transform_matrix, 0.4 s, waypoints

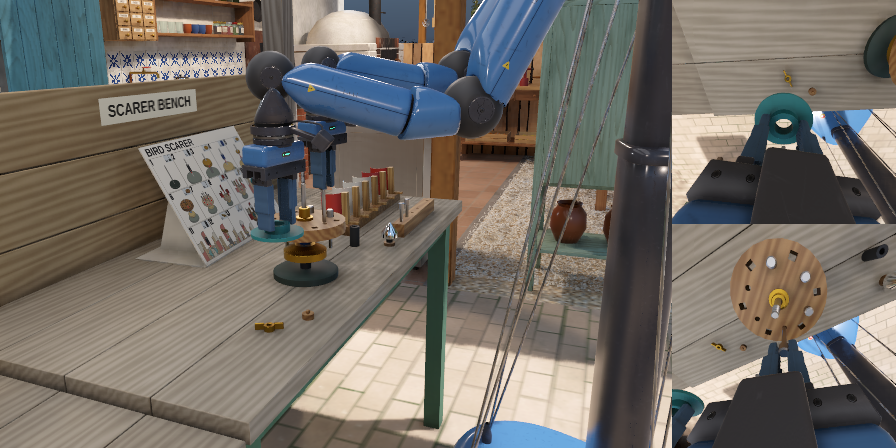R 513 108 214, 0 0 -100, -47 -88 0, 15. L 529 370 206, 0 0 -100, -42 -91 0, 40. Base. Camera 241 1270 464, 20 -94 -27, -98 -20 -2
right matrix: 0.884 -0.467 -0.003 0.513 -0.467 -0.884 0.001 0.108 -0.003 0.000 -1.000 0.214; gripper: 0.015
left matrix: 0.905 -0.425 0.000 0.529 -0.425 -0.905 -0.002 0.370 0.001 0.002 -1.000 0.206; gripper: 0.040
base: 0.000 0.000 0.000

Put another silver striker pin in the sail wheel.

right matrix: 0.884 -0.467 -0.002 0.512 -0.467 -0.884 0.002 0.106 -0.003 -0.001 -1.000 0.203; gripper: 0.008
left matrix: 0.905 -0.425 0.000 0.529 -0.425 -0.905 -0.002 0.370 0.001 0.001 -1.000 0.206; gripper: 0.029
